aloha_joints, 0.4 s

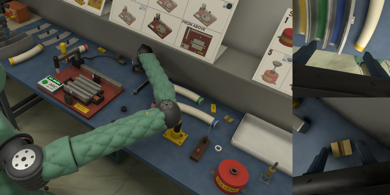R joints 100 31 -100 84 -82 55 0, 955 -40 20, 31 39 -87, 79 -62 0, 66. L joints -54 86 81 114 99 -116 22, 507 651 167, 0 0 -100, 0 -100 0, 110. Torso joints 472. Camera -112 -808 992, 62 40 -68, 60 -79 8
[-0.939, 1.499, 1.421, 1.993, 1.735, -2.021, 0.391, 1.00, 1.740, 0.549, -1.747, 1.471, -1.425, 0.968, -0.003, 0.60, 0.472]

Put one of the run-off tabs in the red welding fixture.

[-0.939, 1.500, 1.421, 1.993, 1.735, -2.021, 0.391, 1.00, 1.741, 0.548, -1.747, 1.471, -1.423, 0.971, -0.002, 0.49, 0.472]
